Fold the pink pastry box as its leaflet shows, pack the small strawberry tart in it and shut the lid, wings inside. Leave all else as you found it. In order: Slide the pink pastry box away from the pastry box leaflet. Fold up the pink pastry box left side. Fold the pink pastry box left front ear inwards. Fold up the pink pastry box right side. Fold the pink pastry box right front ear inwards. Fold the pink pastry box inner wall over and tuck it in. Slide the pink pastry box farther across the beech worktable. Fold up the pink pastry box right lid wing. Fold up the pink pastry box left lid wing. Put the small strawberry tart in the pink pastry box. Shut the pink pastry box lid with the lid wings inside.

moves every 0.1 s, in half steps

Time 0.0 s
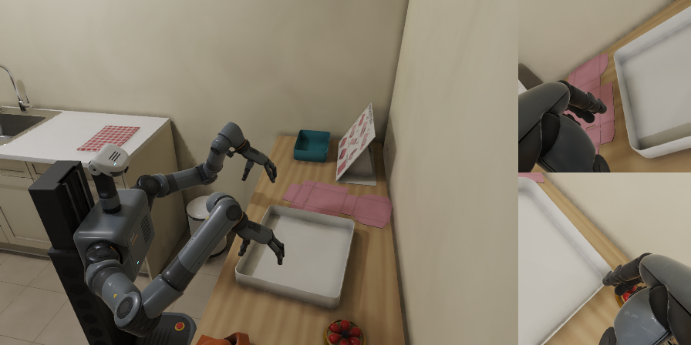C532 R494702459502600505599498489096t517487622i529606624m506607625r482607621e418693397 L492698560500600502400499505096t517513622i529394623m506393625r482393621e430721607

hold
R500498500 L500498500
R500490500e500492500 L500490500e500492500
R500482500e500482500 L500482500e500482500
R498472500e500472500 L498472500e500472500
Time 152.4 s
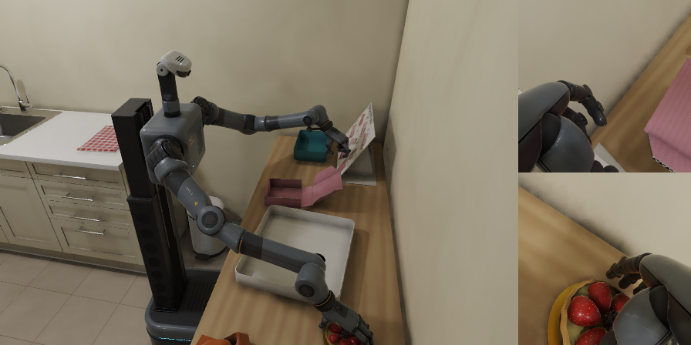C532 R557746419508600502588494453096t517477618i530615618m506616619r481617615e458684475 L583707619513599493419515557028t517485608i527423609m506456575r487460567e479688668

Rt500500499i500501499m500501500
hold
Rt500501500i500496502m500494503r500495503
Rt500505503i500496503
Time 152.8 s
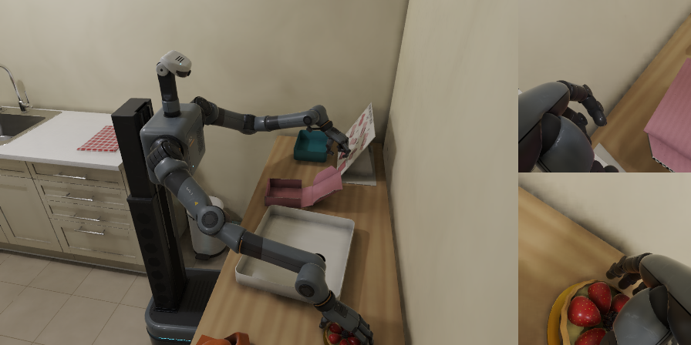C532 R557746419508600502588494453096t517478617i530614618m506615620r481615616e458684475 L583707619513599493419515557028t517485608i527423609m506456575r487460567e479688668

Rm500494503r500496503
Ri500496503m500496503r500496503
Rt500499499i499494503m500496502r500495503
Ri499493503m500495502r501494502
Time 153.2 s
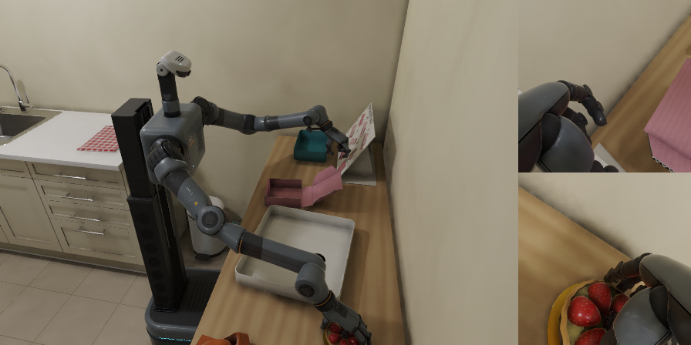C532 R557746419508600502588493453096t517481619i529608622m506609623r482609620e458684475 L583707619513599493419515557028t517485608i527423609m506456575r487460567e479688668

Rt500501500i499494502m500499500r501494501
Rt500505503
Ri500502499r501494500
Rt500502501r500499500
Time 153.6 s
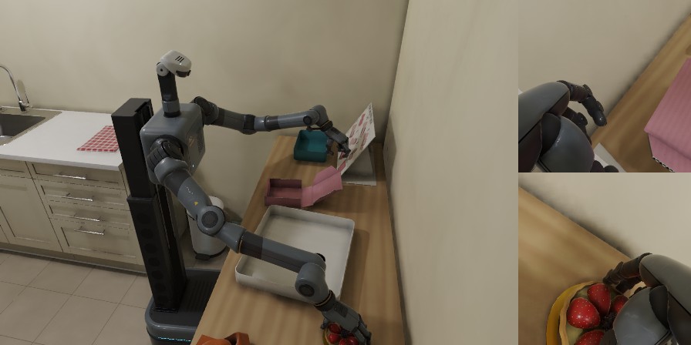C532 R557746419508600502588494453096t517482620i529607623m506609623r482602621e458684475 L583707619513599493419515557028t517485608i527423609m506456575r487460567e479688668

Rt500505501i500500501m500499501
Rt500508502i500496502m500497501 L500500500
Rt500508502
Rt500508502i500494502m500495501r500498500
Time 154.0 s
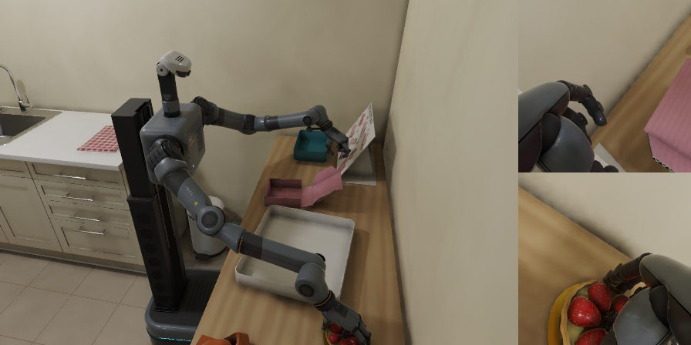C532 R557746419508600502588493453096t517487621i529607623m506608624r482603621e458684475 L583707619513599493419515557028t517485608i527423609m506456575r487460567e479688669

hold
Rm500495501
Rr500498501
Rt499505501
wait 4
Rt500506503i500495502m500495501
hold
hold
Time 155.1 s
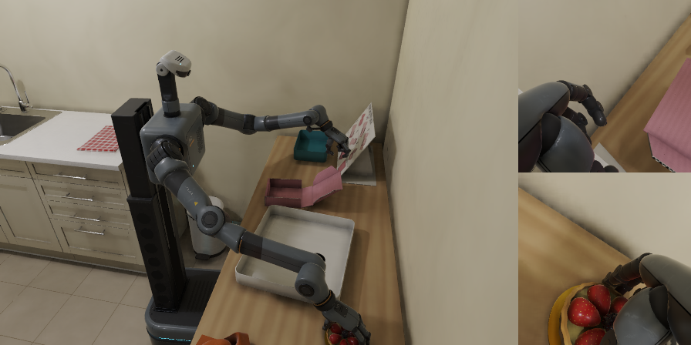C532 R557746419508600502588493453096t517487622i529603624m506605625r483601622e458684475 L583707619513599493419515557028t517485608i527423609m506456575r487460567e479688669

R500502502t500508502i500496501m500497500
Ri500496501
R500502500
hold
R500500500t501511503i500492501m500492500
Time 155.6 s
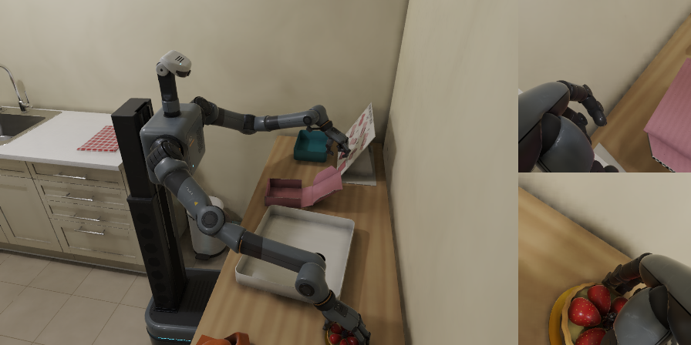C532 R557746420508600502588494453096t516490622i529602625m506604625r483601622e458684475 L583707619513599493419515557028t517485608i527423609m506456575r487460567e479688669

R500498500
R500496498
R500496498
R500492498
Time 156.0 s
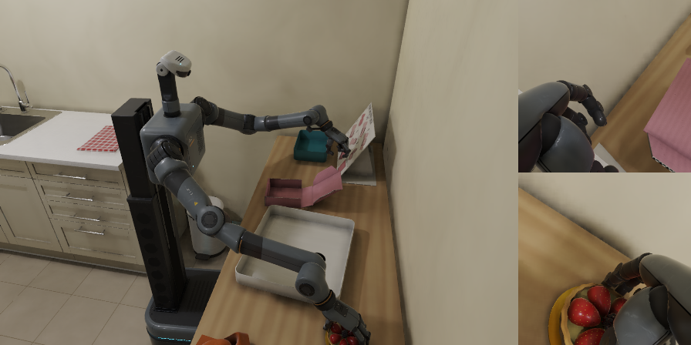C532 R557745420508600502588494453094t517490623i528599625m506602624r483601622e458684475 L583707619513599493419515557028t517485608i527423609m506456575r487460567e479688669

R500488500
R500484500
R500482500
R500484498
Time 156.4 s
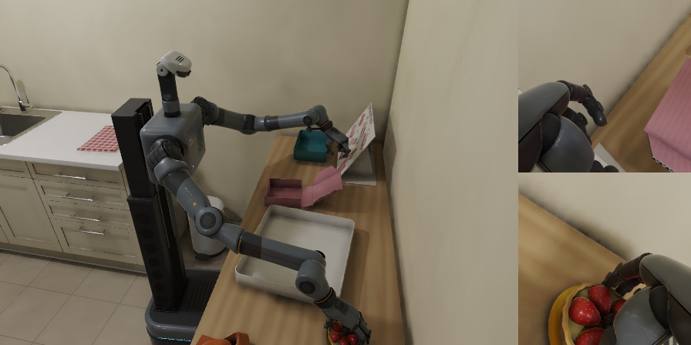C532 R557743419508600502588494453092t517492623i528599625m506601624r483601622e457684474 L583707619513599493419515557028t517485608i527423609m506456575r487460567e479688669

R500488500
hold
hold
hold
R500466500
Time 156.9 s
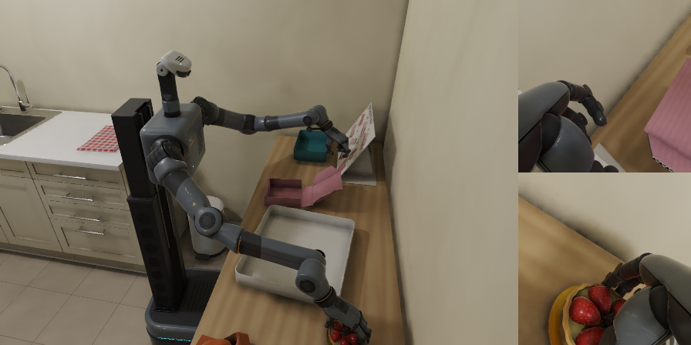C532 R557742419508600502588494453091t517493624i528599625m506601624r483601622e457684474 L583707619513599493419515557028t517485608i527423609m506456575r487460567e479688669

R500434502t499507502i501496501m499494501
R497420506
R494426513500498500500i501497501
R491436527500494500500
